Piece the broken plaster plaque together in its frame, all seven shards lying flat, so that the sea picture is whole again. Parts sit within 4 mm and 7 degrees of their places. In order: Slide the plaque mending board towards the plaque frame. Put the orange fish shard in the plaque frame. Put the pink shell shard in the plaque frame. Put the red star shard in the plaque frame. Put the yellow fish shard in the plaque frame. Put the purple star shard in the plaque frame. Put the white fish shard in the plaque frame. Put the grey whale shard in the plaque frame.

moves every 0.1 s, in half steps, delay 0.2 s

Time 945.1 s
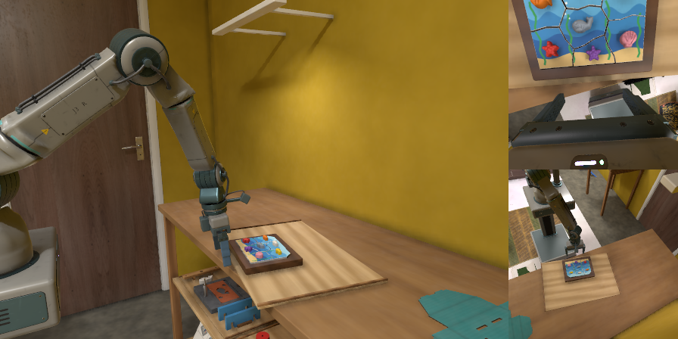C510 R475602478508600504532501405110e443472429

R498512499
R498522499
R502524501
R505516503
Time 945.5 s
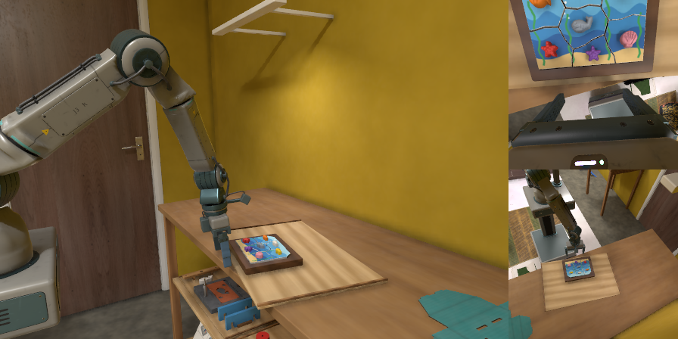C510 R475603477508600504532501405110e444473429

R510510503
R515506505
R522502509
R523500512500502500500
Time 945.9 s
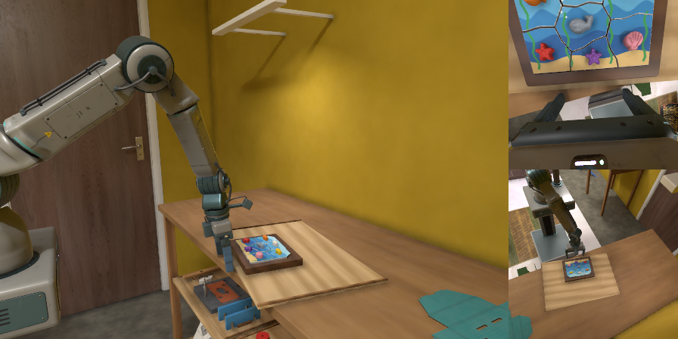C510 R477606478508600503532501405110e445476431

R535498515501504498500
R541500516501506498500
R547500517501506498500
R549500518500506500500
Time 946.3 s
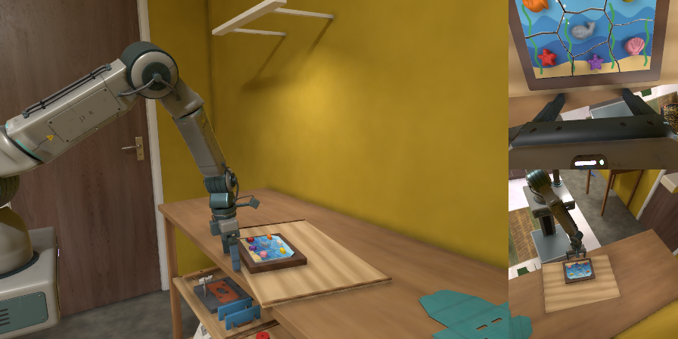C510 R482606481507600503530501405110e447479430

R553500520501506498500
R550502521501506498500
R544502520501506498500
R537502516501506498500
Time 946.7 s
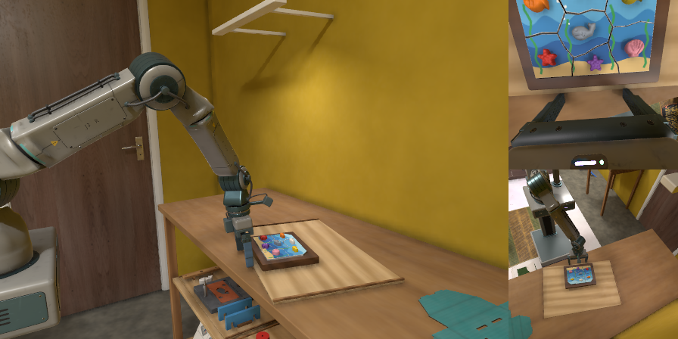C510 R492606485507600503527501404110e451484431

R526504511501506498500
R518506505
R510506503
hold
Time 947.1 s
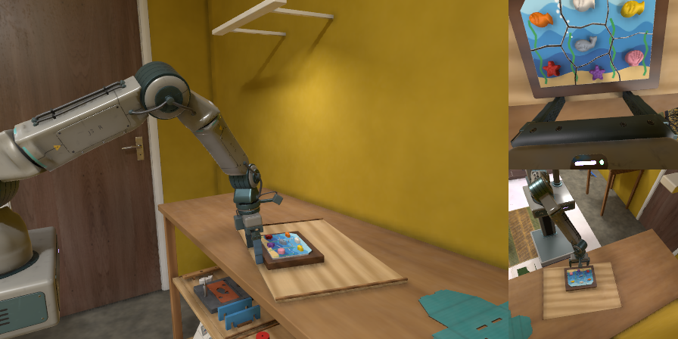C510 R498605488507600503523501403110e453489432

hold
R498490499
R496472498
R496444498500498496500
R498426495501496494500
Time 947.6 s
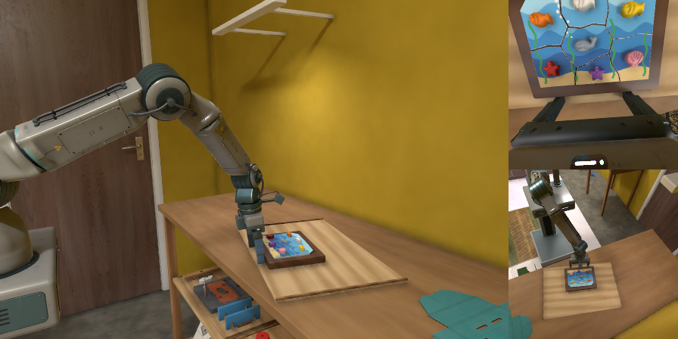C510 R499605488507600503523501403110e453489432

R500418487505490487500
R500418478505484480500
R497420474508480475500
R495424475510478471500
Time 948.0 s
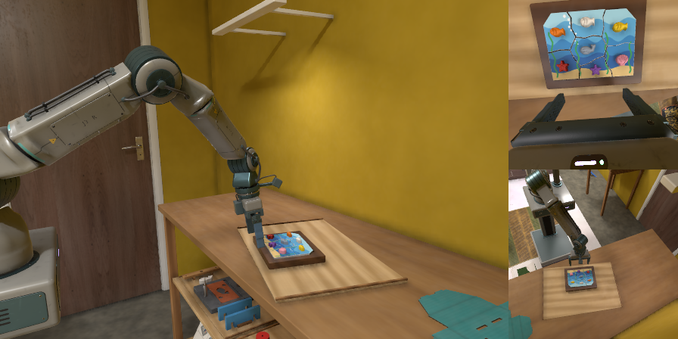C510 R499592487512599504526501403110e448479429

R493430474512478472500
R493436474512478472500
R497460476511480474500
R497484479511482479500
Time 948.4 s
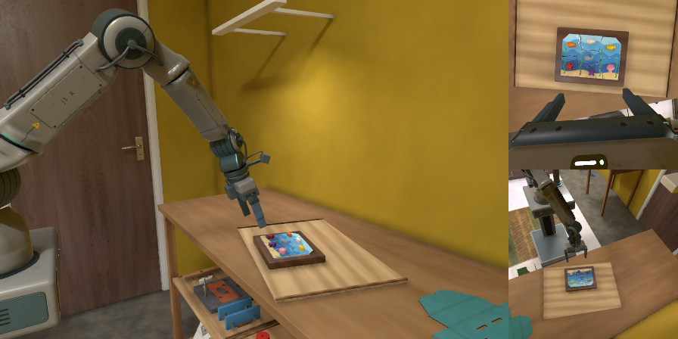C510 R499576482529595514540501408110e437463422

R496502487507488486500
R496506491504494493500
hold
hold
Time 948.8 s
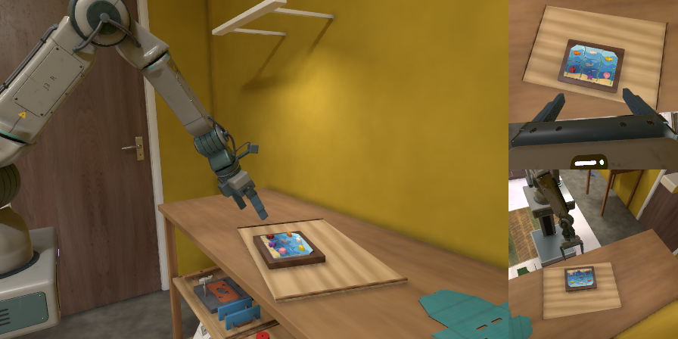C510 R499571478541588524551500414110e428455421

hold
hold
hold
hold
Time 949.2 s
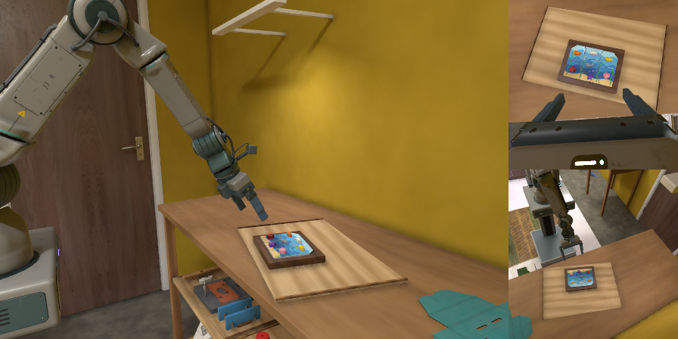C510 R498571478541588525552500415110e428455422

hold
R498502499
hold
hold
